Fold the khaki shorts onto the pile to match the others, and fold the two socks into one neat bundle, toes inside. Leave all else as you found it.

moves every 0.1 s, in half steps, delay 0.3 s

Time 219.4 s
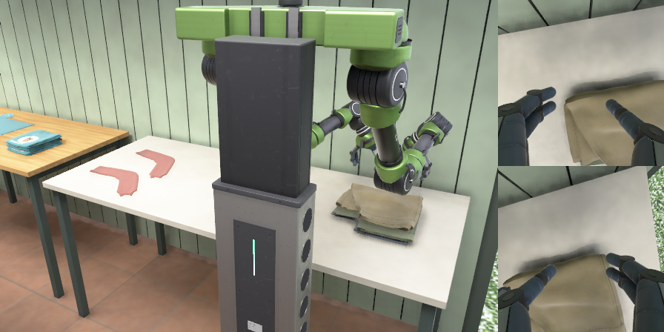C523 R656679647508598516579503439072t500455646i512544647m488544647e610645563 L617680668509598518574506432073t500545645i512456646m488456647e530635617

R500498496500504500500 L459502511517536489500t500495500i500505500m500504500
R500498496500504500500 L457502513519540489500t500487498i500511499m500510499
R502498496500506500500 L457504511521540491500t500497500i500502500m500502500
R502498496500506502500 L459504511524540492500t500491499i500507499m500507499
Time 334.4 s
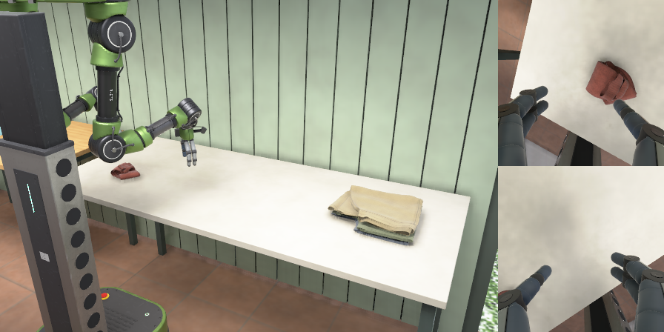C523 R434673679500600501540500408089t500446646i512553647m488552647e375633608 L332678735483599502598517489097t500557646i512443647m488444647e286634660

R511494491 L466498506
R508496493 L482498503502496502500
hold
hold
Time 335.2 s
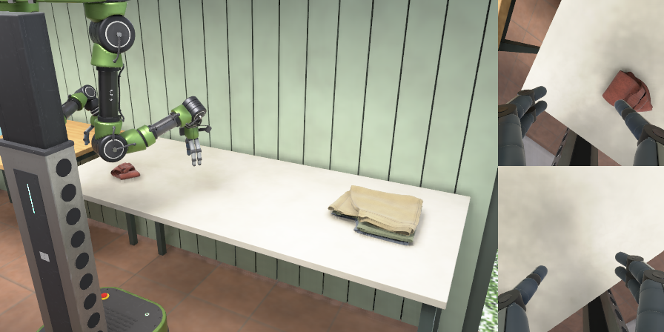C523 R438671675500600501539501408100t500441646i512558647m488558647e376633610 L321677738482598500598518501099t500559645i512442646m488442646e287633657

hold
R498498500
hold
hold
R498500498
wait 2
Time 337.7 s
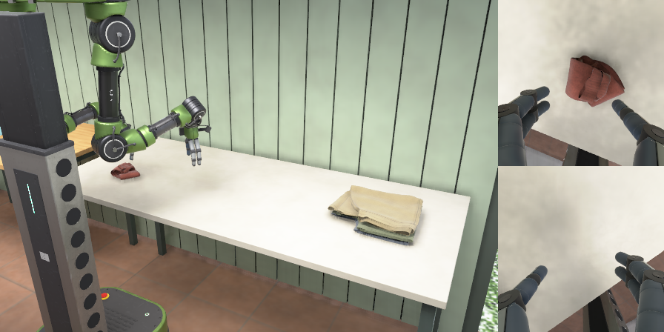C523 R438671676500600500539501408100t500441646i512558647m488558647e376633610 L348689730484599505594517470091t500555645i512446647m488446647e286634664

L514546497505506510500
L506542496505502508500
R498498498 L502532496
L500524496502500504500
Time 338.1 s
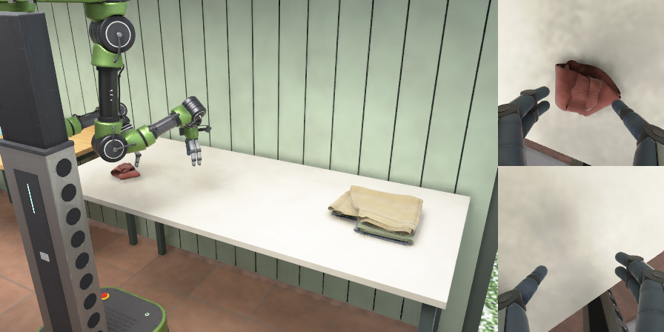C523 R438671676500600500539501408100t500441646i512558647m488558647e376633610 L352696731480598508590522462091t500555645i512446647m488446647e289634669

L500514498
hold
hold
hold
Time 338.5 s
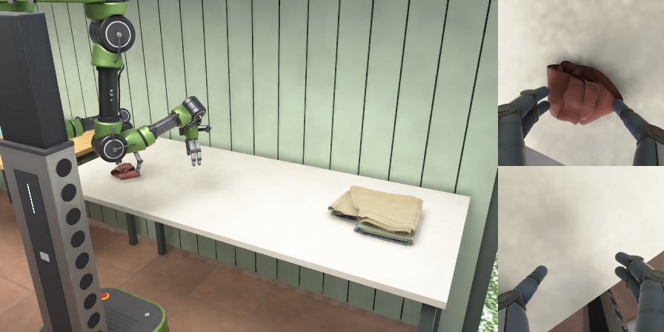C523 R438671676500600500539501408100t500441646i512558647m488558647e376633610 L353703730475596511588527462091t500555645i512446647m488447646e291634671

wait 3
L498502498
L498506500
L498510500
L500510498
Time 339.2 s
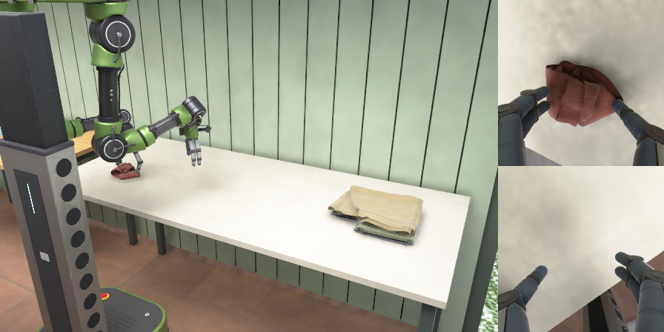C523 R438671676500600500539501408100t500441646i512558647m488558647e376633610 L353704730475596511588527462091t500555645i512446647m488447646e291634671

L500510498
L500510498
L498512498
L498510498
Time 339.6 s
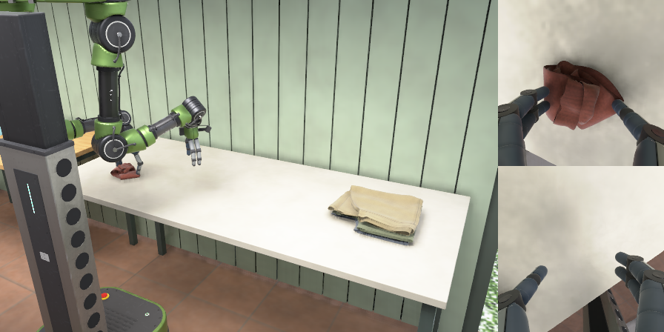C523 R438671676500600500539501408100t500441646i512558647m488558647e376633610 L353705730475596511588527462091t500555645i512446647m488447646e291634671

L498508498
L498498498
hold
L498498500
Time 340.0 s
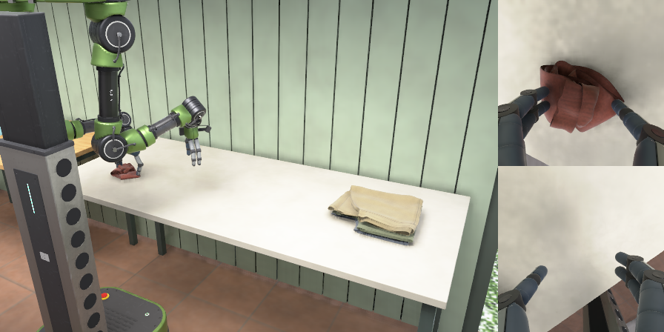C523 R438671676500600500539501408100t500441646i512558647m488558647e376633610 L353707730475596511589527462090t500554645i512446647m488447646e291634671

hold
hold
hold
hold
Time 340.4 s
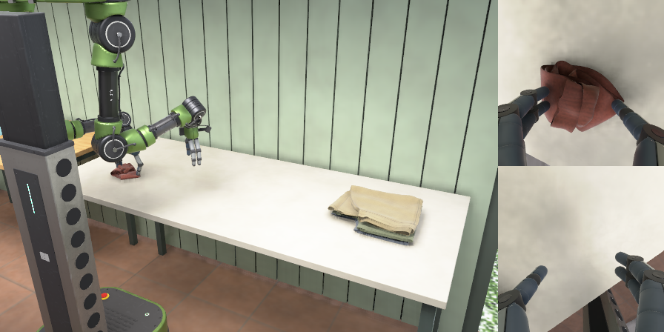C523 R438671676500600500539501408100t500441646i512558647m488558647e376633610 L353707730476596511589527462090t500554645i512446647m488447646e291635671

L502500496502502502500t500495500i500503500m500504500
L506500494504502504500t500484500i500511500m500512500
L510502493t500474498i500520500m500520500
L512502493502500506500t500470495i500525498m500524498
L512502493502500506500t500474493i500524496m500524496
L511500491503500508500t500483495i500517496m500518496
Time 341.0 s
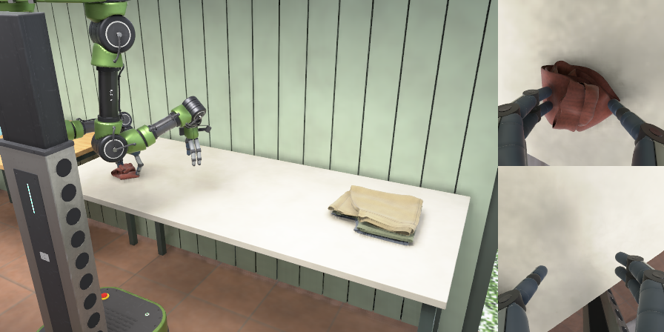C523 R438671676500600500539501408100t500441646i512558647m488558647e376633610 L354707730474596512588528462074t500544645i512453647m488454647e291634671

L511500491505500508500t500497500i500505499m500506499
L514500493505500510500t500510504i500495502m500496502
L514500493507500514500t500517506i500489503m500489503
L514500493507500516500t500511504i500495502m500494502
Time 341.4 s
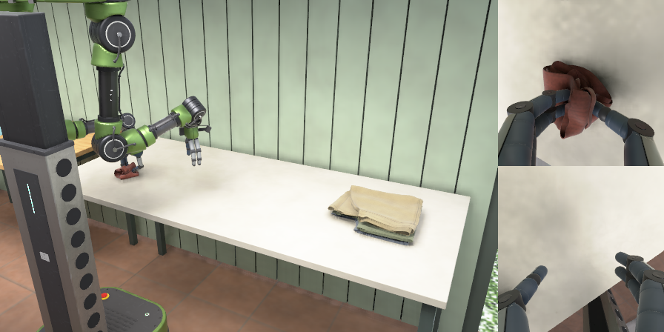C523 R438671676500600500539501408100t500441646i512558647m488558647e376633610 L356707729470595513587533462019t500515639i512479643m488479643e293634672

L514500493507500518500i500498501m500497501
L514500493507500518500t500497501i500503501m500503501
L512502493507500518500i500504501m500504501
L511502491509500517500t500496500i500504500m500505500
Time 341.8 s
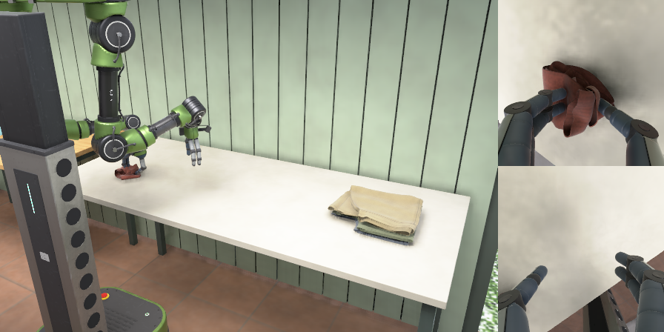C523 R438671676500600500539501408100t500441646i512558647m488558647e376633610 L359707728463591517583541463040t500528645i512471646m488471646e296634674

L509502491509500515500t500496501i500505500m500506500
L508502493507500516500i500505500m500506500
L506502496t500497499i500504499m500504499
Lt500487495i500512497m500512496
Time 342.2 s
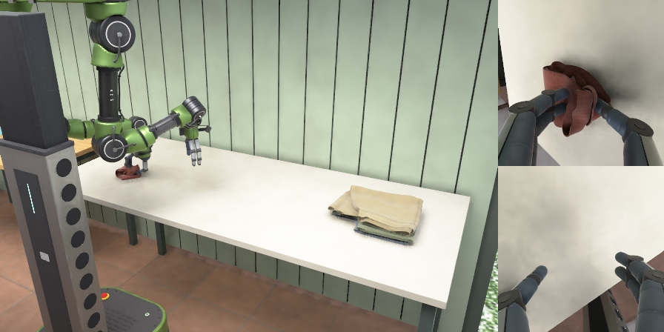C523 R438671676500600500539501408100t500441646i512558647m488558647e376633610 L361707727453586522578552466031t500523645i512475647m488474647e300634677

Lt500483493i500514495m500515495
Lt500490497i500509498m500509498
Lt500499501i500502500m500502500
Lt500503502i500500501m500499501
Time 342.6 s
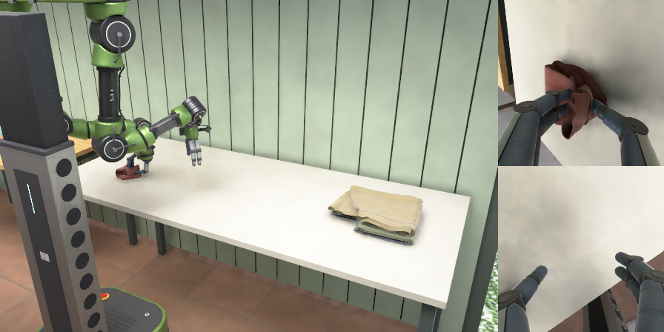C523 R438671676500600500539501408100t500441646i512558647m488558647e376633610 L362708726448582523575557467012t500513642i512483645m488484645e304633678

Lt500503502i500499501m500499501
Lt500503502i500499501m500498501
Lt500503502i500498501m500498501
Lm500498501
Lt500502501
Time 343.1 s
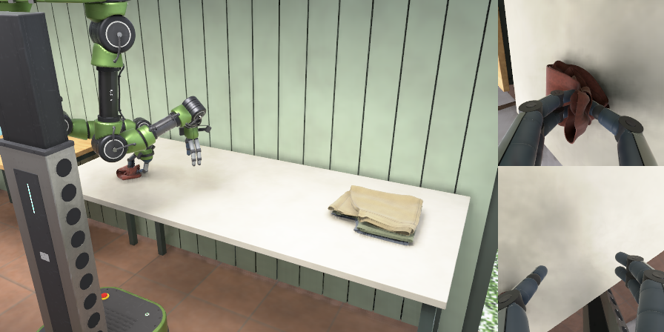C523 R438671676500600500539501408100t500441646i512558647m488558647e376633610 L362708726448582523575557467006t500510643i512487645m488487645e304633678

Lt500502501m500499501
L490496503
L484494505i500499501
L478490507
L480490507
L488494505498498494500t500503500i500499500m500498500
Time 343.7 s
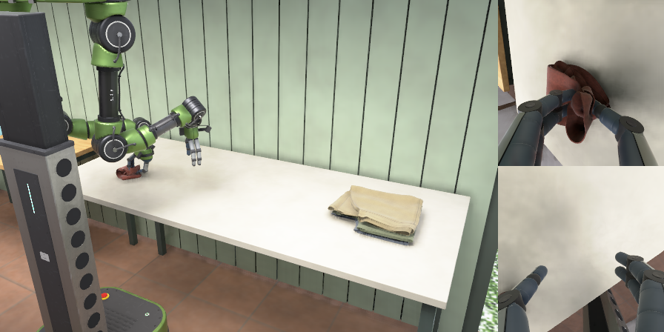C523 R438671676500600500539501408100t500441646i512558647m488558647e376633610 L361707727448582523575557467011t500513645i512485646m488485646e303634678

L498498502495498488500t500504500i500498500m500497500
L504498498493498482500t500510500i500493500m500492500
L508498495491500481500t500505500i500497500m500496500
L510498493490500477500t500511500i500490500m500490500
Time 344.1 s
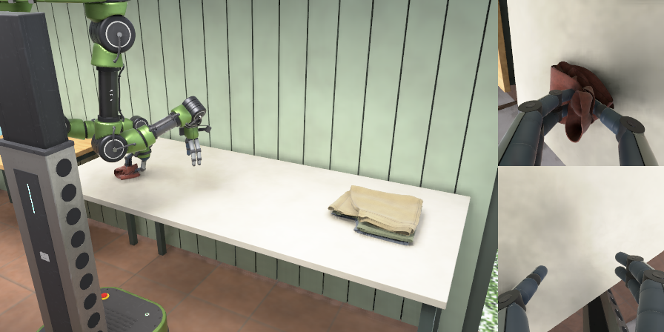C523 R438671676500600501539501408100t500441646i512558647m488558647e376633610 L359706728450584522577555467014t500515645i512483647m488484646e301634677

L512498493488500475500t500504500i500496500m500496500
L512498493488500475500t500511500i500489500m500489500
L512496493488500475500t500504500i500496500m500496500
L512496493490500477500t500511500i500489500m500489500
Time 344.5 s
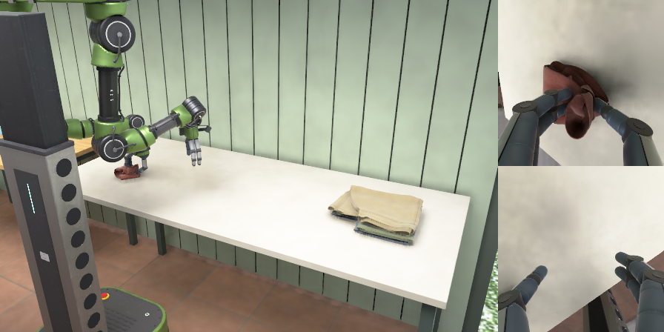C523 R438671676500600500539501408100t500441646i512558647m488558647e376633610 L361706727460590517583543464032t500525645i512476647m488476646e298634676

L512496493490500477500t500504500i500496500m500496500
L512496493493500480500t500510500i500490500m500489500
L512496493493500482500t500509500i500491500m500491500
hold
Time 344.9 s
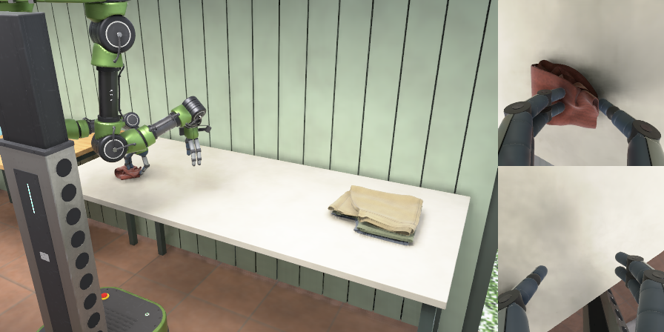C523 R438671676500600500539501408100t500441646i512558647m488558647e376633610 L363706726473596512588529462046t500532645i512469647m488469647e295634674

L504496498
L500498498500500498500
hold
hold
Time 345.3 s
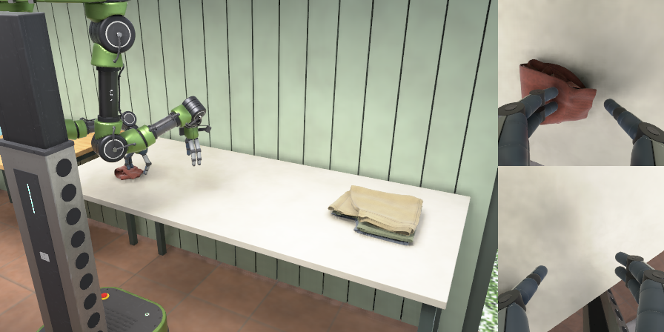C523 R438671676500600500539501408100t500441646i512558647m488558647e376633610 L365705725484598507590518461068t500543645i512458647m488458647e293634673

L498488498i500499500m500499500
L498476500t500502500i500498500m500498500
L496458500
L494444500500498500500t500504500i500496500m500496500
L486430501498494500500
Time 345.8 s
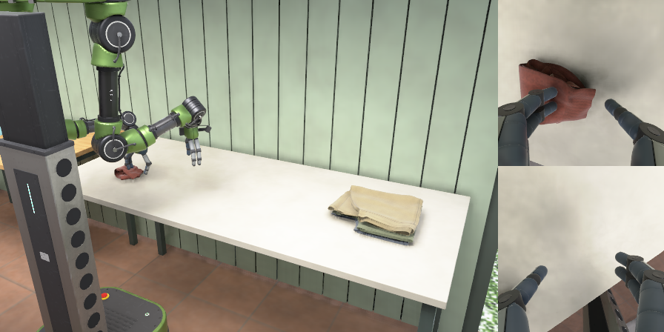C523 R438671676500600500539501408100t500441646i512558647m488558647e376633610 L366705725484598507590517461069t500544645i512457647m488457647e293634673

L474424504498492500500t500503500i500496500m500496500
L459426511498488500500t500504500i500496500m500496500
L445434516500486500500t500504500i500496500m500496500
L433444519500482500500t500504500i500496500m500496500
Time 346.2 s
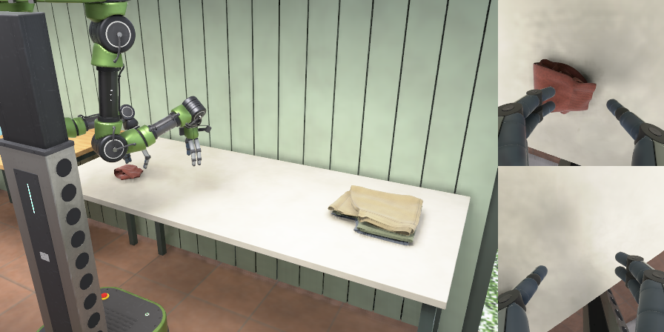C523 R438671676500600500539501408100t500441646i512558647m488558647e376633610 L365696726484599507591517462076t500547645i512454647m488454647e292634672

L425452519500482502500t500504500i500496500m500496500
L421462521500480502500
L419470524500480502500t500504500i500496500m500496500
L415478524500478502500
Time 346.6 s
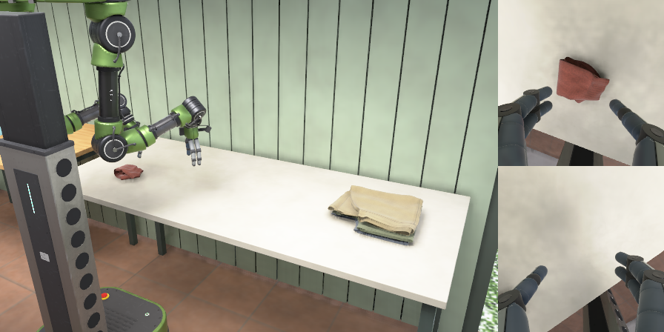C523 R438671676500600500539501408100t500441646i512558647m488558647e376633610 L356684728485599505594516470085t500552645i512450647m488450647e289634669

L413482524500478502500t500503500i500497500m500496500
L414484526500478502500t500502500
L416486526502480502500t500502500i500498500
L421488523502482502500
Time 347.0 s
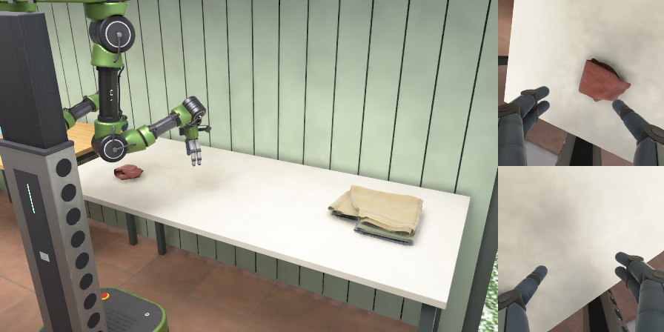C523 R438671676500600500539501408100t500441646i512558647m488558647e376633610 L342678732484599503597516482093t500556645i512445647m488445647e286634663

L429492521500484502500i500498500m500499500
L445496516500488502500t500501500
L461498511500492502500
L476498506
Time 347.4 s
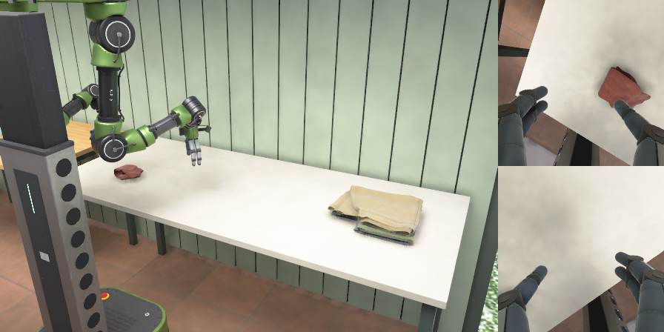C523 R438671676500600501539501408100t500441646i512558647m488558647e376633610 L327675737483599501598517494098t500558645i512443647m488443647e286634659

L490498501500498500500
hold
hold
hold
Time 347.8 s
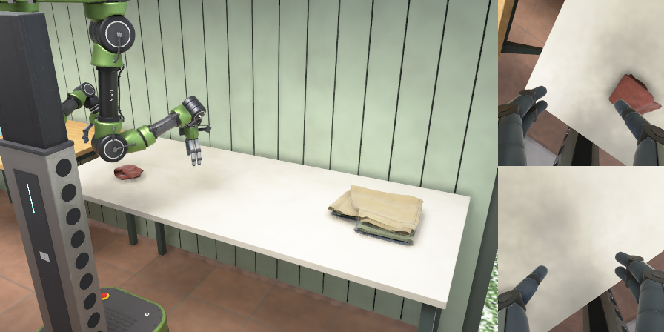C523 R438671676500600500539501408100t500441646i512558647m488558647e376633610 L319675739483599500599517500099t500559645i512442647m488443647e288633658

R502494498t500498500i500502500m500502500 L498492500504500496500t500502500i500498499m500497500
R504486500t500494500i500506500m500506500 L496482504507500491500t500505500i500495499m500495500
R506478500 L495470508513498485500t500506500i500494500m500494500
R506472500t500495499i500505499m500505499 L493462511517498481500t500504500i500496500
R508468499t500495499i500505499m500505499 L493458511519498479500t500506500i500494500m500494500
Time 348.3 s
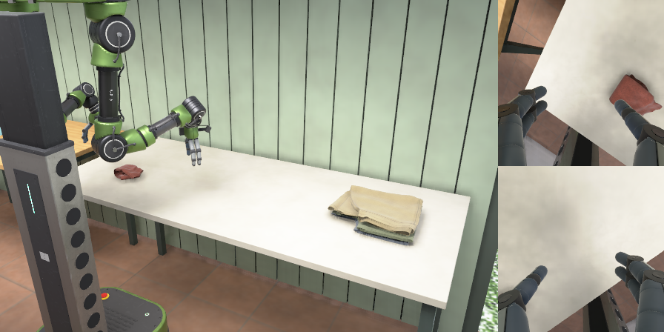C523 R438671676500600500539501408100t500441646i512558647m488558647e376633610 L319675739483599500599517500100t500559645i512442647m488442647e288633658

R508466499t500495500i500505500m500505500 L493456511519500479500t500504500i500496500
R508468501t500493500i500507500m500507500 L493458513518498477500t500507500i500493500m500493500
R508468501t500497500i500503500m500503500 L493460513516498477500t500504500i500496500m500496500
R506472502498500500500t500496500i500505500m500505500 L493466511515498481500t500505500i500495500m500495500
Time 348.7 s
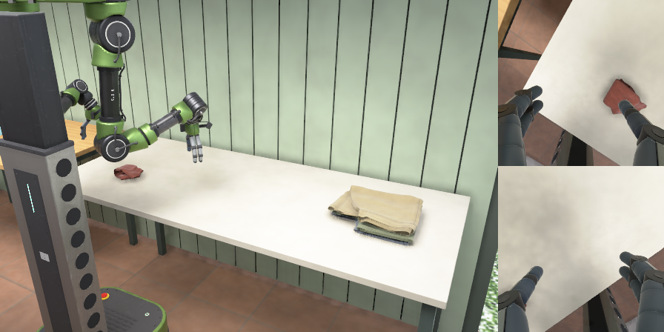C523 R440667676500600501539501408114t500433645i512565647m488565646e378634612 L318669741494599509600506502114t500566646i512435647m488435647e288633654

R506478500t500497500i500503500m500503500 L495472508511498485500
R502488500 L496482504t500502500
L498492500504500496500
hold
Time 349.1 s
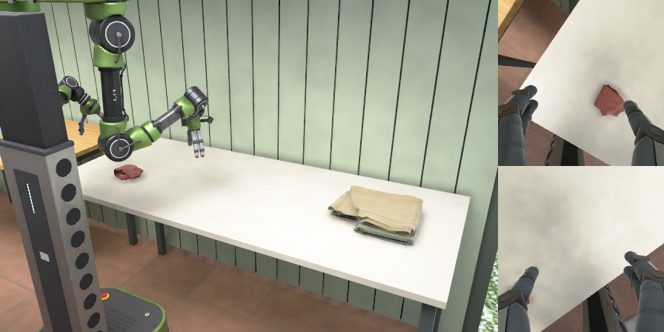C523 R441662676500600501539501408126t500428645i512571647m488571646e381634614 L318663744506598518600493503126t500572645i512429647m488428647e290632650

hold
hold
hold
hold
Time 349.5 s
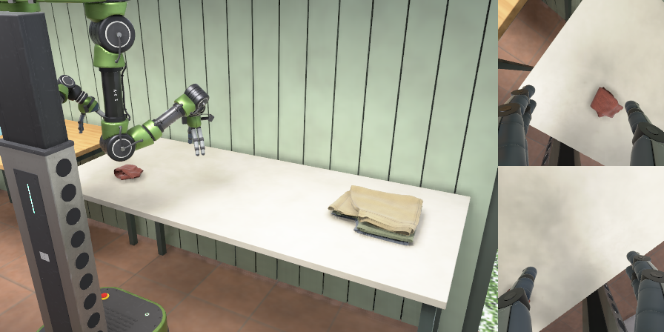C523 R442660677500600500539500408126t500425645i512574646m488574646e382634614 L317660745511597522599488503126t500575645i512426646m488426647e291632649

hold
R500498498
hold
hold
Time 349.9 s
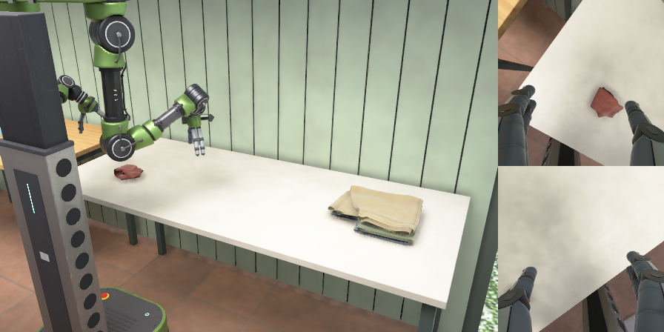C523 R441660677500600500539500408126t500425645i512574646m488574646e382634614 L317660745511597522599488503126t500575645i512426646m488426647e291632649

hold
hold
hold
hold
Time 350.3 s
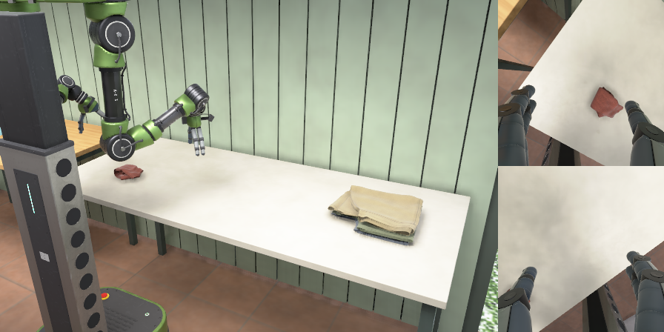C523 R442660677500600500539500408126t500425645i512574646m488574646e382634615 L317660745511597522599488503126t500575645i512426647m488426647e291632649

done
